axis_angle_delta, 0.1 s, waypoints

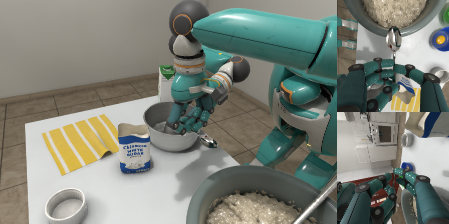R 585 -40 229, 92 20 -34, -33 -8 -94, 6, tips 0 -11 145, 12 11 147, -12 14 146. L 579 4 227, -8 9 -99, 98 18 -7, 0, tips 0 11 129, 12 -6 130, -12 -6 130. Camera 837 320 531, -44 -72 -54, -87 49 6

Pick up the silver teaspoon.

right position: 0.0 0.1 0.0; rotation: 0.87 -0.39 0.30 0.4; gripper: 0.0; thumb: 0.0 0.5 0.0; index: 0.0 -0.7 -0.1; middle: 0.0 -0.5 0.0
left position: -0.1 0.0 0.1; rotation: 0.14 0.07 -0.99 0.9; thumb: 0.0 -0.3 -0.2; index: 0.0 0.2 -0.2; middle: 0.0 0.2 -0.1
